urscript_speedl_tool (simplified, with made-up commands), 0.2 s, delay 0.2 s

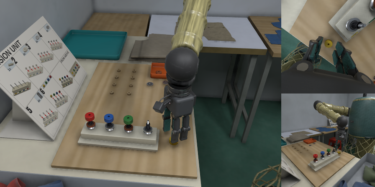R 104 562 593, 0 100 0, -36 0 93, 42. Base. Camera 1426, 0 58 81, 100 0 0

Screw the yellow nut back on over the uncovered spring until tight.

speedl(in_tool([0.000, 0.000, 0.013, 0.00, 0.00, 0.00]), a=5)
rq_move(159)
set_base([0.000, 0.000, 0.00])
